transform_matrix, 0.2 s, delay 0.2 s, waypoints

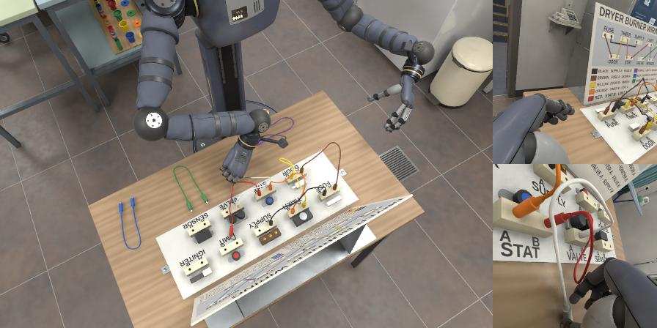R 430 -249 21, -29 -28 -92, 70 -72 0, 10, tips 15 29 124, 15 65 125, 6 43 74, -10 40 66, -21 39 59. L 539 236 139, -16 -79 -59, -96 25 -9, 96, tips 15 12 123, 21 -106 124, 4 -106 125, -13 -107 122, -28 -104 102. Camera 941 -442 1131, -42 20 -89, 51 86 -4
right matrix: 0.655 0.698 -0.289 0.430 0.639 -0.716 -0.280 -0.249 -0.402 -0.001 -0.916 0.021; gripper: 0.010; thumb: 0.015 0.029 0.124; index: 0.015 0.065 0.125; middle: 0.006 0.043 0.074; ring: -0.010 0.040 0.066; little: -0.021 0.039 0.059
left matrix: -0.216 -0.964 -0.156 0.539 -0.554 0.253 -0.793 0.236 0.804 -0.085 -0.589 0.139; gripper: 0.096; thumb: 0.015 0.012 0.123; index: 0.021 -0.106 0.124; middle: 0.004 -0.106 0.125; ring: -0.013 -0.107 0.122; little: -0.028 -0.104 0.102

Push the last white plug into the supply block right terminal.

right matrix: 0.655 0.699 -0.287 0.430 0.642 -0.715 -0.277 -0.248 -0.399 -0.003 -0.917 0.018; ring: -0.010 0.040 0.067
left matrix: -0.219 -0.964 -0.154 0.538 -0.554 0.253 -0.793 0.236 0.803 -0.088 -0.589 0.140
